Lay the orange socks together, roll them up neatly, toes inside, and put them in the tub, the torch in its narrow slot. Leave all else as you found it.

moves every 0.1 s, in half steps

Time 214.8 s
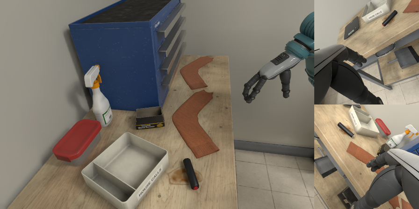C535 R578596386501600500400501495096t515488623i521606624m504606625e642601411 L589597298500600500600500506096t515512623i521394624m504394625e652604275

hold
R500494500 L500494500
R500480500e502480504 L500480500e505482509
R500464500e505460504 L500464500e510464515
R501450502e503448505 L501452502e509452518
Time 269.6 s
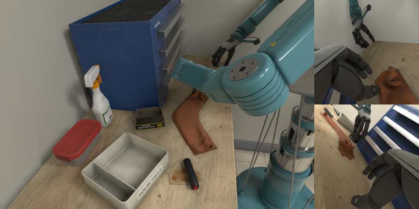C535 R568614488468593480421462451051t515514624i521579625m504579625e656539535 L532610436501593537451533419027t515474624i521432625m504433625e542553336

L508504528474504507500
L511508526475502504500
L512510523478500505500
L513514520481502503500
L514514518483502502500
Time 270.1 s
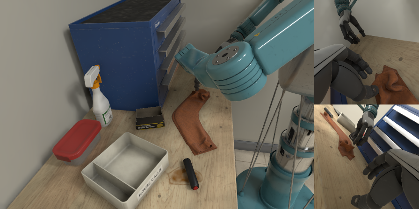C535 R568614488468593480421462451051t515514624i521579625m504579625e656539535 L535613441497598518448514416027t515474624i521432625m504433625e536551346

L513514516486502503500
L512512514488502502500
L509512513488502502500
L509510513488500504500
L509510513490500503500
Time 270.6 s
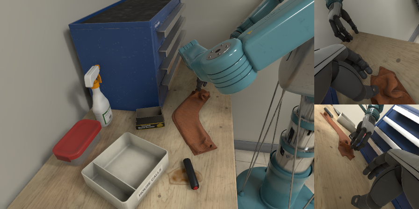C535 R568614488468593480421462451051t515514624i521579625m504579625e656539535 L538616444495600507447503415027t515474624i521432625m504433625e535552353

L507510510492500502500
L506506506
hold
hold
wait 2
L499504498497500499500t500503500i500497500m500497500
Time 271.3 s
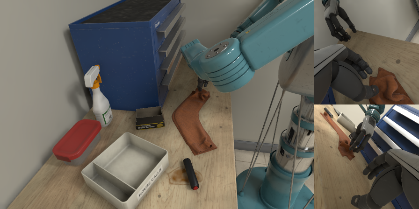C535 R568614488468593480421462451051t515514624i521579625m504579625e656539535 L539617445494600504447500415027t515474624i521432625m504433625e534552356

L496510497496500497500
L495514496494500497500
L494516494494500497500
L495516496495500498500
L494516494495498498500
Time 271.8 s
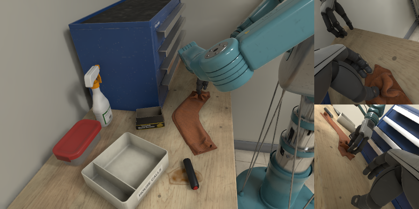C535 R568614488468593480421462451051t515514624i521579625m504579625e656539535 L537620444496600499447498415032t515477624i521429625m504430625e535553358

L495514496495498498500
L495514496495500498500
hold
hold
hold
hold
